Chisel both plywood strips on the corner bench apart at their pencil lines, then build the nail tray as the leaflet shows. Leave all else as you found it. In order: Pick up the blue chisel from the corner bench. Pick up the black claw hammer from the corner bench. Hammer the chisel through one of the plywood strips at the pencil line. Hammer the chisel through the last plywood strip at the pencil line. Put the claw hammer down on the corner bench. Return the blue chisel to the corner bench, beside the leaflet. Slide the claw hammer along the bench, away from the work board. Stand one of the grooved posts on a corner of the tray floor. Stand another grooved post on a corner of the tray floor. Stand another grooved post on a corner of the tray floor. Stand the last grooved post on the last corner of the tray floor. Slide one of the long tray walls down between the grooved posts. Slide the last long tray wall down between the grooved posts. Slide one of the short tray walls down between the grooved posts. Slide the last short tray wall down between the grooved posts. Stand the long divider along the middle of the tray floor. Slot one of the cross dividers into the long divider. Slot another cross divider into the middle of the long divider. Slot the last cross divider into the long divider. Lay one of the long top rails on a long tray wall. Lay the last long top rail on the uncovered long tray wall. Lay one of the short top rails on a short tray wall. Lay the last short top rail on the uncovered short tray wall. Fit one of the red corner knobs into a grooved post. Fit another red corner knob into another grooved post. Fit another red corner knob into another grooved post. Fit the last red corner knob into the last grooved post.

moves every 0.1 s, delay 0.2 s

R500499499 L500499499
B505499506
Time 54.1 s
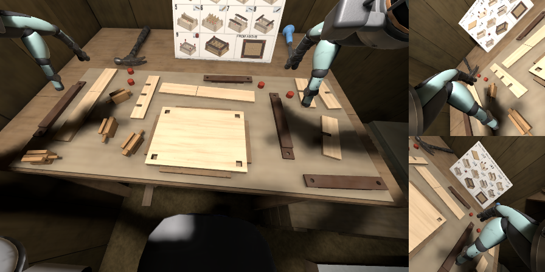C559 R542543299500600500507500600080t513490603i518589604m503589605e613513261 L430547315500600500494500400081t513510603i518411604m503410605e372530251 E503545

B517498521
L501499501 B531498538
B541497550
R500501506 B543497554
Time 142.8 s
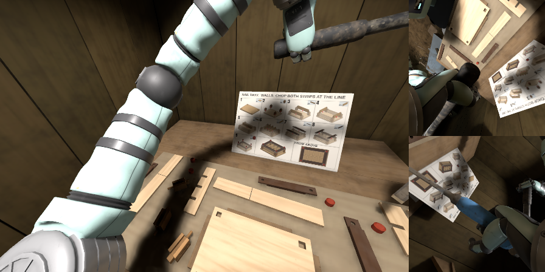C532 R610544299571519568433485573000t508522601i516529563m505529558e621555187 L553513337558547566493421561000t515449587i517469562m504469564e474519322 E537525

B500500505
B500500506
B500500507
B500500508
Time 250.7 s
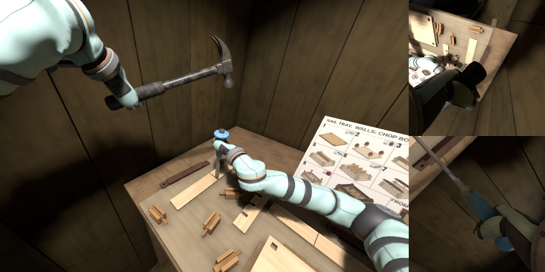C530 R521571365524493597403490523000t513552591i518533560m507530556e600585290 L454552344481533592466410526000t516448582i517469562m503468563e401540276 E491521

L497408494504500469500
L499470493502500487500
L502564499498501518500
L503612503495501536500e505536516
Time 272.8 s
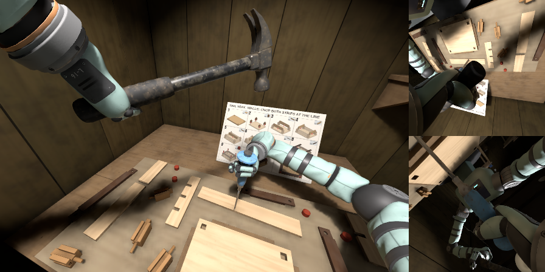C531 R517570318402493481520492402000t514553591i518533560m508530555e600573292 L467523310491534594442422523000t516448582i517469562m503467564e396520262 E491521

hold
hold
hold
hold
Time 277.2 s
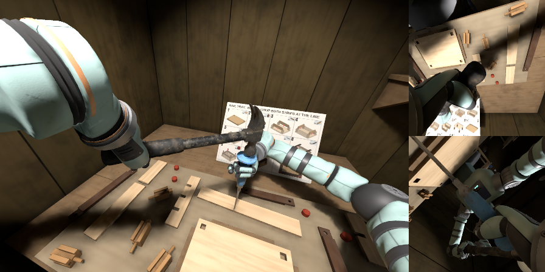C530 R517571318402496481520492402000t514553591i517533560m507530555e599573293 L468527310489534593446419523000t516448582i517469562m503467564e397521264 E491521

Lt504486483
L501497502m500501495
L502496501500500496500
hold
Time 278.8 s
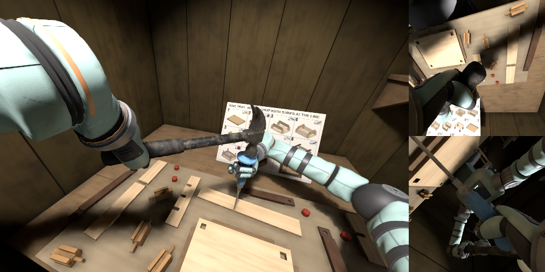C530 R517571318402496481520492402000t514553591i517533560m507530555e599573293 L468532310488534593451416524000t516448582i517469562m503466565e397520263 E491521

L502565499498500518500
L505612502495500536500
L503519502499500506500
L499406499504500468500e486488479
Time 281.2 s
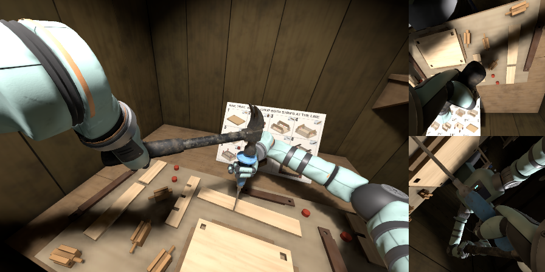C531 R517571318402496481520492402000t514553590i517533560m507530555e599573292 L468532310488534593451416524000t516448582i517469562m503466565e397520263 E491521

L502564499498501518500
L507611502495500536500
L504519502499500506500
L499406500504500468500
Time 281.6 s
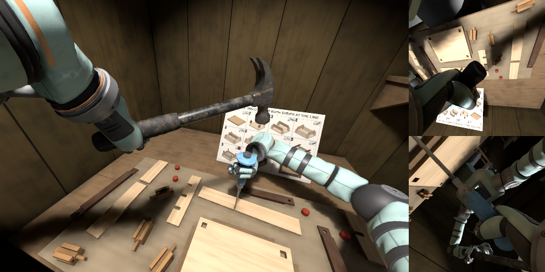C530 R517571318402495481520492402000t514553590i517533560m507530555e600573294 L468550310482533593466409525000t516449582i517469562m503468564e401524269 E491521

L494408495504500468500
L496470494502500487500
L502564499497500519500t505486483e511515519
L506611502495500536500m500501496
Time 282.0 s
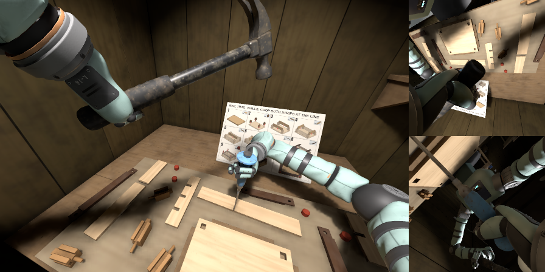C530 R517571318402496481520492402000t514553590i517533560m507530555e600573294 L468525309491534594442422523000t516449582i517469562m503468563e397519263 E491521

L504519503499500505500
L499406500504500468500
L494407495504500469500
L496470493502500487500
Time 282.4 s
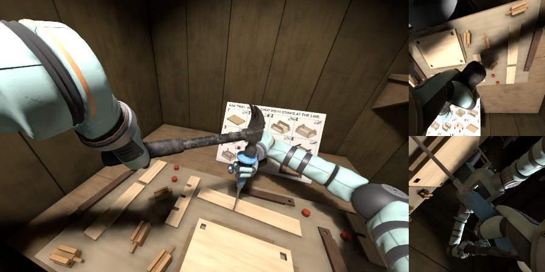C530 R517571318402496481520492402000t514553590i517533560m507530555e599573292 L468527310489534593446419523000t516448582i517469562m503467564e397520263 E491521

L502563499498500518500
L506610502495500536500
L503519502499500506500e506505507
L499406500504500468500e485489479
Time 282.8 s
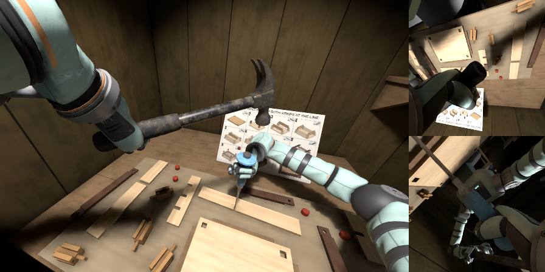C530 R517571318402495481520492402000t514553590i517533560m507530555e600573294 L468550310482533593467409525000t516448582i517469562m503467564e401523269 E491521

L494408495504500468500e488488480
L495471494502500487500e496500495
L502563499498501518500
L506611502495500536500
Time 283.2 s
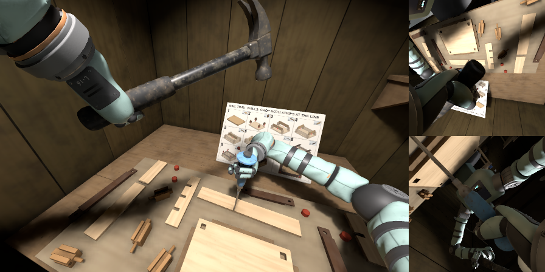C530 R517571318402496481520492402000t514553590i517533560m507530555e600573294 L468525309491534594442422523000t516449582i517469562m503468563e397520263 E491521

L504519502499500506500
L499406500504500468500
L494407495504500468500
L496470494502500487500
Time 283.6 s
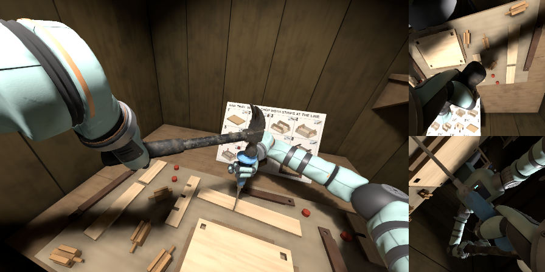C531 R517571318402496481520492402000t514553590i517533560m507530555e599573292 L468527310490534594446419523000t516448582i517469562m503467565e397520263 E491521

L502563499497500518500t506486483e511514518
L506610502495500536500e524520532
L504518502499500505500e506504506
L499406500504500468500t505486483e485486477
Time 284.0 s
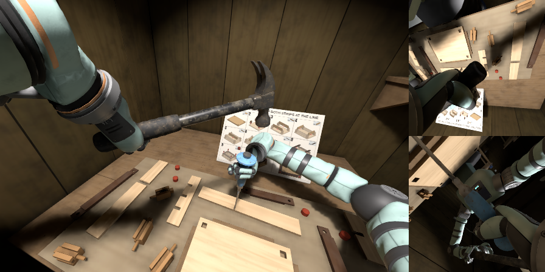C530 R517571318402495481520492402000t514553590i517533560m507530555e600573294 L468550310482533593467409525000t516448582i517469562m503467564e401524269 E491521

L494407495504500468500e487487479
L495471494502500487500e496500495
L501564499498500518500e508514516
L506610502495500536500e523518530
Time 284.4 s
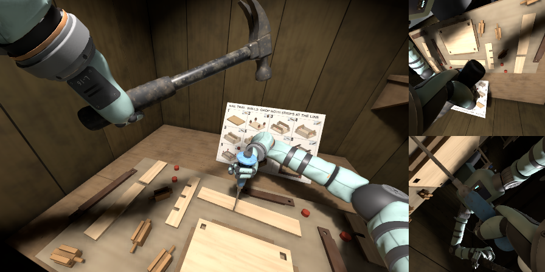C530 R517571318402496481520492402000t514553590i517533560m507530555e600573294 L468525309491534594442422523000t516448582i517469562m503468563e397520263 E491521

L504519502499500505500e506503505
L499406500504500468500e485488478
L494407495504501469500
L495459494503501483500
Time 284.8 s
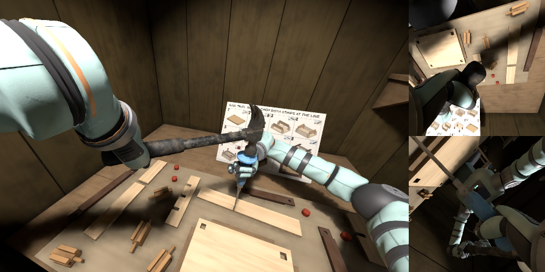C531 R517570318402496481520492402000t514553590i517534560m507530555e599573292 L468532310487534593451416524000t515448582i517469562m503466565e397520263 E491521

hold
Lt506486483
R502503501 L502496501
hold
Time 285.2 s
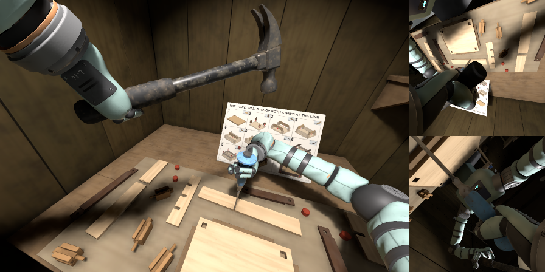C530 R517571318402495481520492402000t514553590i517533560m507530555e600573293 L468523310492533594442422523000t516448582i517469562m503467564e397520262 E491521

hold
hold
hold
hold
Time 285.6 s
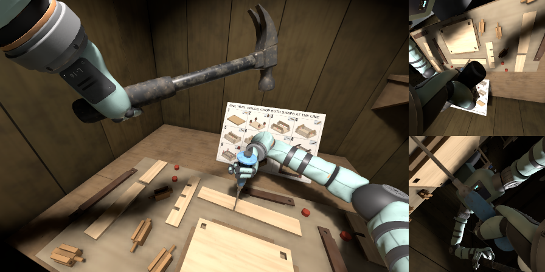C530 R517571318402495481520492402000t514553590i517533560m507530555e600573293 L468523309492533594442422522000t516448582i517469562m503467565e397519262 E491521

L501498501
L502510502499499500500
L504571501496499520500
L505611499495500534500
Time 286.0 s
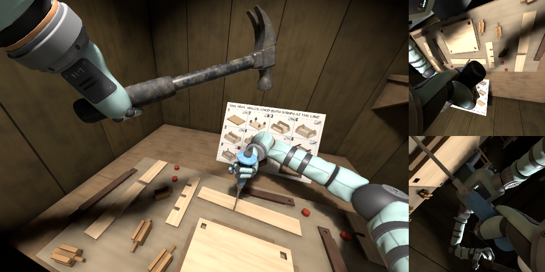C530 R517571318402496481520492402000t514553590i517533560m507530555e600573293 L468529310489534593447418523000t516448582i517469562m503467564e397520263 E491521

L502520499499500505500t504486483
L498407500503500468500
L495409497503500468500
L496472495502501487500t506486483
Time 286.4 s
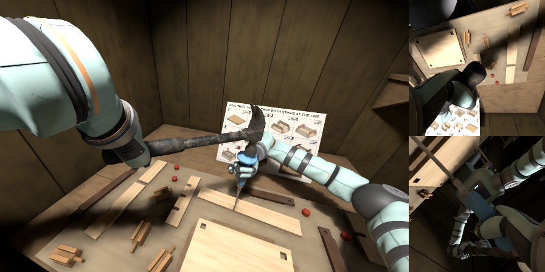C531 R517571318402495481520492402000t514553590i517533560m507530555e599573292 L468532310487535593451416524000t515448582i517469562m503466565e398519263 E491521

L502564499498501518500
L505611501495500536500e522520531
L503519501499500506500e506505507
L499407500504500468500e486488479
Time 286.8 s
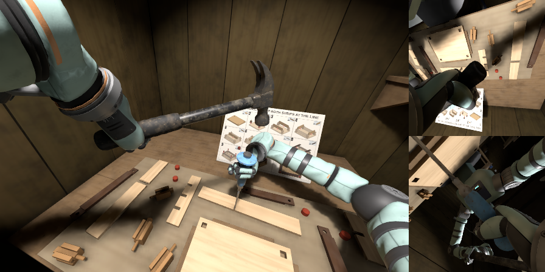C530 R517571318402495481520492402000t514553590i517533560m507530555e600573293 L468551310481534592467409526000t516448582i517469562m503468564e401524269 E491521

L495409496504500468500
L495471495502500487500
L501564499498500518500t506486483
L506611501495500536500
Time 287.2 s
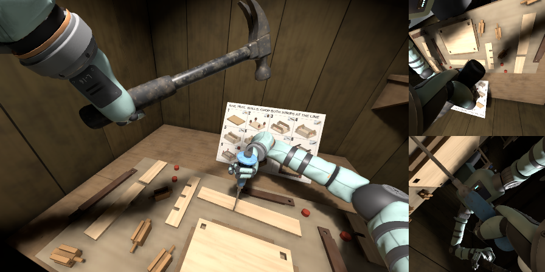C530 R517571318402496481520492402000t514553590i517533560m507530555e601573294 L468529311489534593446419523000t516448582i517469562m503467563e397520264 E491521

L504519502499500506500
L499406500504500468500e485487478
L495407495504500468500t505486483e489489482
L496470494502500486500
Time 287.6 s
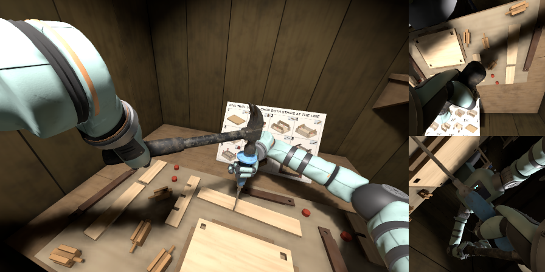C530 R517571318402496481520492402000t514553590i517533560m507530555e599573292 L468527310489534593446419523000t516448582i517469562m503467565e398520263 E491521

L501564499498501518500
L505611501495501536500
L504519502498500506500
L499406500503499468500
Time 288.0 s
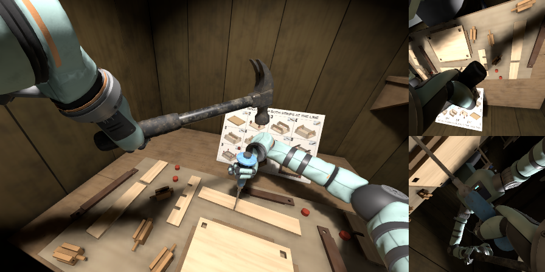C530 R517571318402495481520492402000t514553590i517534560m507530555e600573293 L468551310482534592467409526000t516448582i517469562m503468563e401524269 E491521

L495407495504500468500
L496470494503501487500
L502564499498501519500
L506611502495500536500t506486483e524520532
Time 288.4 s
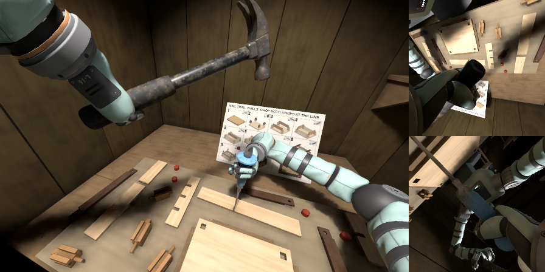C530 R517571318402496481520492402000t514553590i517533560m507530555e600573294 L468525310491534594442422523000t516448582i517469562m503468563e397519263 E491521

L504519502498499505500e505505507
L499407500503499468500e485487478
L494408495504500469500e489488481
L496471494503501487500t505486483
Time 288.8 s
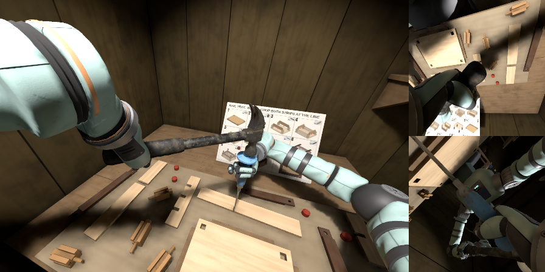C531 R517571318402495481520492402000t514553590i517534560m507530555e599573292 L468533310487535593451417525000t516448582i517469562m503466565e397520263 E491521

L502564499498501518500t505486483
L506611502495500536500t505486483
L503520502498500506500
L499406500503500468500
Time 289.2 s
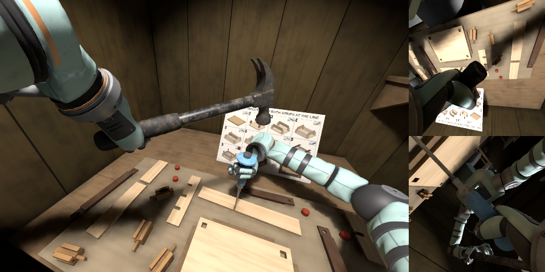C530 R517571318402495481520492402000t514553590i517533560m507530555e600573294 L468550311482533593466409526000t516448582i517469562m503467564e401524269 E491521

L495407495504500468500
L496471494503500487500
L502564499498500519500
L506611502495500536500m500501496e524520532
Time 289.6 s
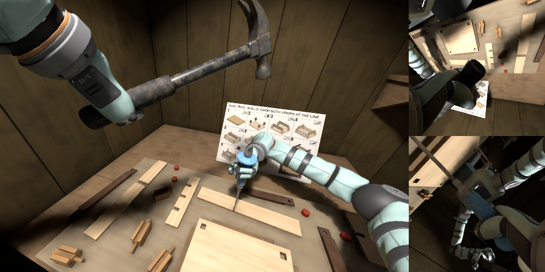C530 R517571318402496481520492402000t514553590i517533560m507530555e600573294 L468525310491534594442422523000t516448582i517469562m503468563e397519263 E491521

L504519502498500505500e506505507
L499407500503500468500e485487478
L494408495504500469500e489488481
L495470494503500487500t506486483
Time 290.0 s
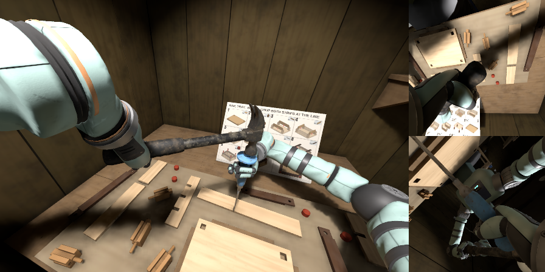C530 R517571318402496481520492402000t514553590i517534560m507530555e599573292 L468527310489535593446419524000t516448582i517469562m503467565e397520263 E491521

L502564499498500518500
L506610501495500536500
L503519502498500505500
L499406500504500468500
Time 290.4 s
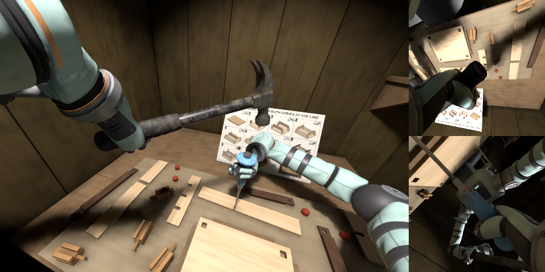C530 R517571318402495481520492402000t514553590i517533560m507530555e600573294 L468550311481533593467409526000t516448582i517469562m503467564e401524269 E491521

L495407495504500469500
L496470494502500487500
L502563499498501518500
L506611502495501536500e523521532
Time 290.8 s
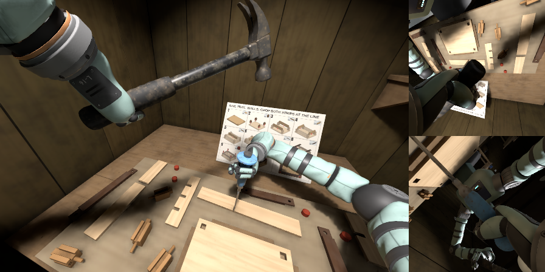C530 R517571318402496481520492402000t514553590i517533560m507530555e601573294 L468529310489534593446419523000t516448582i517469562m503467564e397519263 E491521

L503519502499500506500e506505507
L499406500504499468500e486486478
L495408495504500468500e489488481
L496471494502500487500
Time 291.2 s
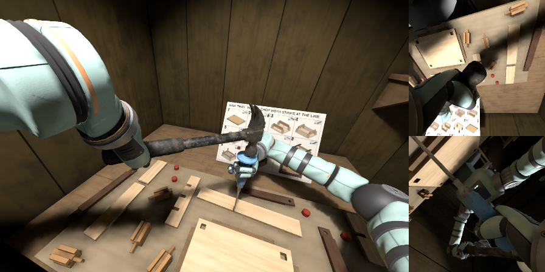C531 R517571318402495481520492402000t514553590i517534560m507530555e599573292 L468533310487534593451416524000t516448582i517469562m503466565e397520263 E491521

L501564498497501518500
L506610501495501536500
L503519502499500506500
L499406500504499468500
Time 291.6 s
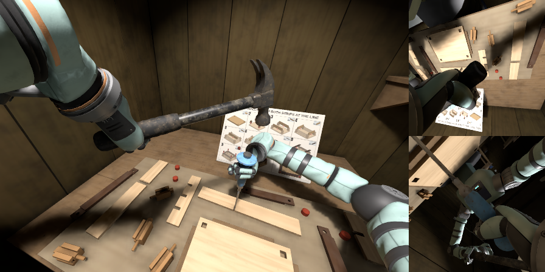C530 R517571318402495481520492402000t514553590i517534560m507530555e600573294 L468550311482533593467409526000t516448582i517469562m503467564e401524269 E491521

L495407496504500468500
L496470494502500487500
L502564499498500518500
L506611502495501536500e523521532
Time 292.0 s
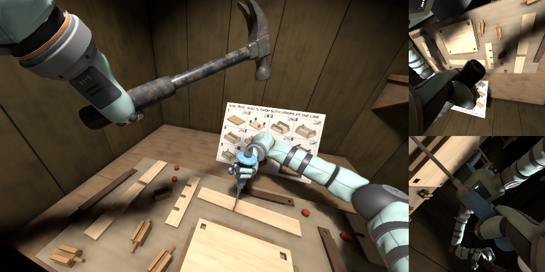C530 R517571318402496481520492402000t514553590i517534560m507530555e600573294 L468525310491534594442422523000t516448582i517469562m503468564e397519262 E491521

L503518502498500506500e506506508
L499405500504499468500e486486478
L495407495504500468500e487488480
L495459493503501483500
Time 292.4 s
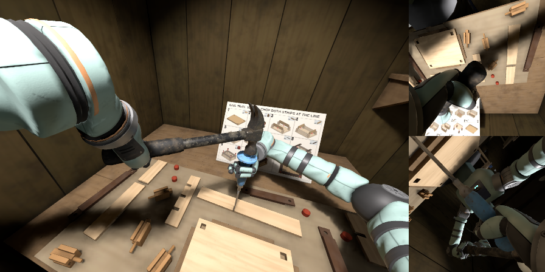C531 R517571318402495481520492402000t514553590i517534560m507530555e599573292 L468533310487535593451416524000t516448582i517469562m503466565e397520263 E491521

L498491498
hold
L503496502500499496500
Lt506486483
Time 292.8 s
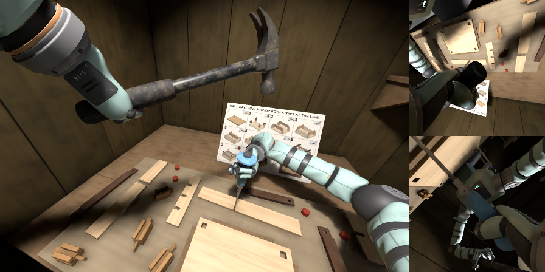C530 R517571318402495481520492402000t514553590i517534560m507530555e600573293 L467523310492534594442422523000t516448582i517469562m503467565e397520262 E491521

hold
hold
hold
hold
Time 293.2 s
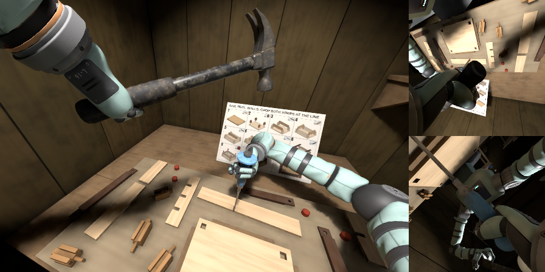C530 R517571318402495481520492402000t514553590i517534560m507530555e600573293 L468523310491534594441422523000t516448582i517469562m503466565e397519262 E491521

R500500500 L501498504504500496500
R500496500 L501499508507500497500
R501494501499500501500 L501500510507499497500
R501493502 L501499508507499497500
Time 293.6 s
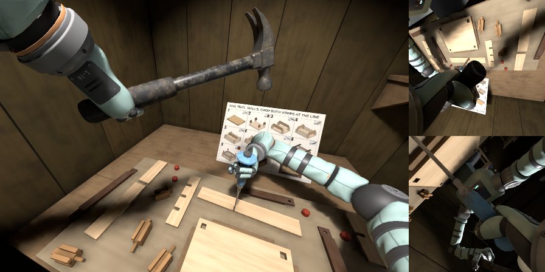C530 R517570318402495481520492402000t514553590i517534560m507530555e600573293 L468523312491529595442421519000t516448582i517469562m503466565e397520263 E491521

R502494503500500500500 L500498503
R502496505500500499500 L500497498502500496500
R501499503 L500497497
R500501500
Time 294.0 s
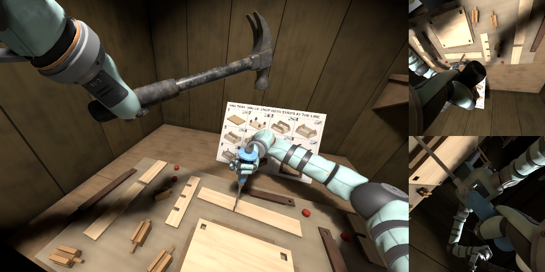C531 R518569320402495481520491402000t514553590i517534560m508530555e599572293 L468523315490523597443419514000t516448582i517469562m503466565e397521263 E491521

R500503499
R500504498500500499500
R499504498
R499503498
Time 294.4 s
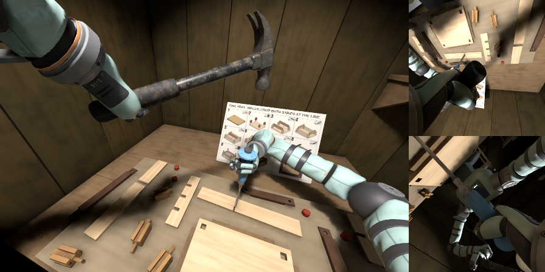C531 R518571321402495481520491402000t514553590i517534560m508530555e598573293 L468523315490523597443419514000t516448582i517469562m503466565e397522264 E491521

R499503498
R500503499
hold
hold
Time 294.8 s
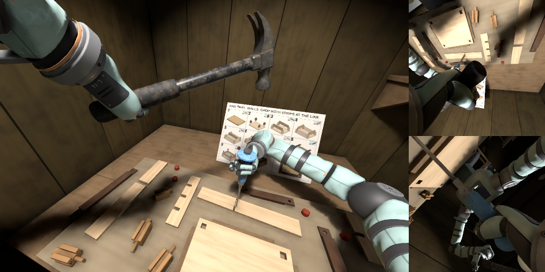C530 R518571321402497480520491402000t514553590i517534560m507530555e598573294 L468524315490523597443419514000t516448582i517469562m503466565e397522264 E491521

hold
hold
R500499499
R500496499 L500498498
R499493499
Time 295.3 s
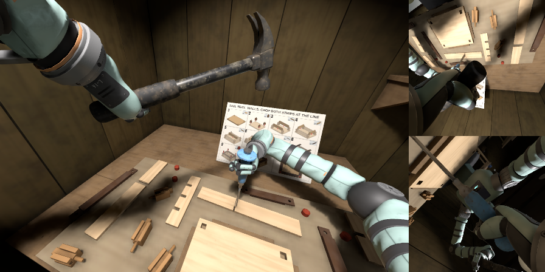C530 R518571321402498481520491402000t514553590i517534560m507530555e598572294 L468524315490523597443419514000t516448582i517469562m503466565e397522264 E491521

R498492498500500502500
hold
R499499496
R499502497
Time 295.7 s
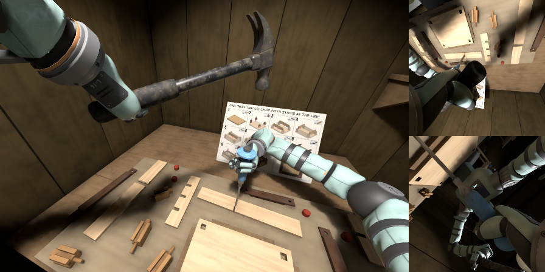C531 R518569321402495481520491402000t514553590i517534560m508530555e598572294 L468524315490523597443419514000t516448582i517469562m503466565e397522263 E491521

R499504499
R499504499
R499503498
R500503498
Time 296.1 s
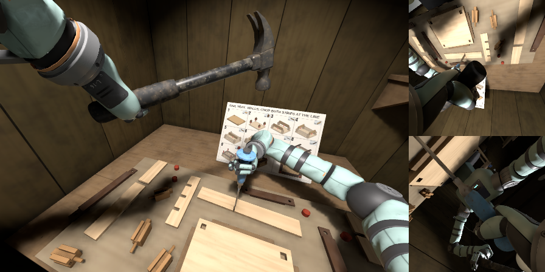C530 R518571321402495481520491402000t514553590i517534560m508530555e598573294 L468524315490523597443419514000t516448582i517469562m503466565e397522264 E491521

R500503499
hold
hold
hold
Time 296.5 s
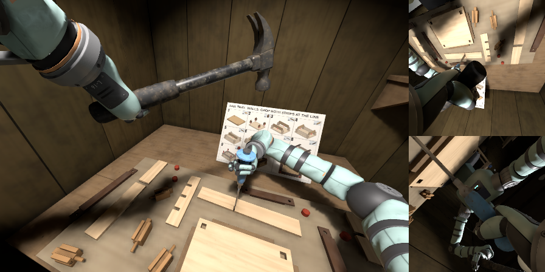C530 R518571321402497480520491402000t514553590i517534560m507530555e598573294 L468524315490523597443419514000t516448582i517469562m503466565e397522264 E491521

L501497499
hold
L500497498
L499508497500500499500
L502569498497499520500
L504610498495499534500
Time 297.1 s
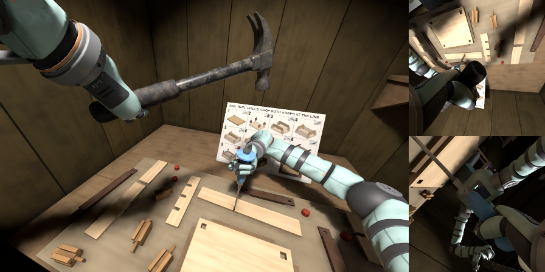C530 R518571321402497480520491402000t514553590i517534560m507530555e598573294 L468524315490523597443419514000t516448582i517469562m503466565e397522264 E491521

L502520499499500505500t504486483
L499407500503501468500e486486479
L496408497503501468500e490487482
L497472495502500487500t506486483e495500495
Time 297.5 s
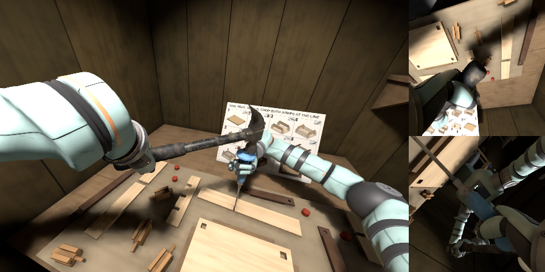C531 R518571321402497480520491402000t514553590i517534560m507530555e597573294 L468540315485523596458410515000t515448582i517469562m503466565e397522265 E491521

L501565499498500518500e508516515
L504611501495500536500e520523529
L503520501499500506500e505505506
L500407500503500468500e487484479
